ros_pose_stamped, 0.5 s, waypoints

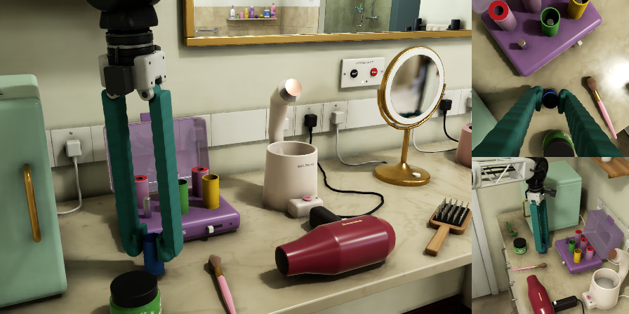R 876 507 60, 5 -5 -100, -67 -74 0, 32. Camera 220 652 429, 86 -39 -32, -41 -91 0
pose: {position: {x: 0.8756, y: 0.5068, z: 0.0598}, orientation: {x: 0.932, y: -0.361, z: 0.033, w: 0.014}}
gripper: {position: 0.0320}

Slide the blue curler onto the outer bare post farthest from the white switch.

pose: {position: {x: 0.9199, y: 0.4995, z: 0.1315}, orientation: {x: 0.932, y: -0.361, z: 0.039, w: 0.018}}
gripper: {position: 0.0235}
